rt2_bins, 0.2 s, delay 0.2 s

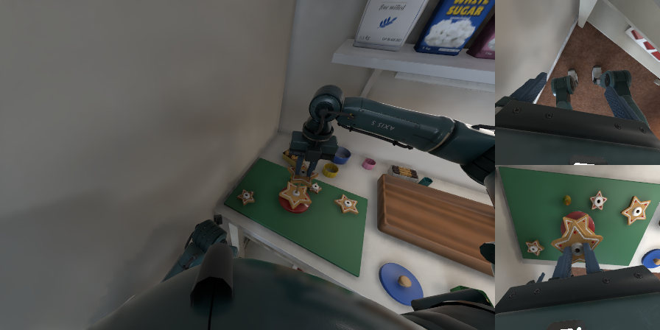R 435 -227 942, 0 0 -100, -36 -93 0, 23. L 284 48 714, 0 -1 -100, -34 -94 1, 110. Base. Camera 110 -12 1314, 71 -10 -70, -14 -99 0

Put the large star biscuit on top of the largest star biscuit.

0 128 128 104 128 128 128 212 128 128 128 128 128 128 0 128 128 128
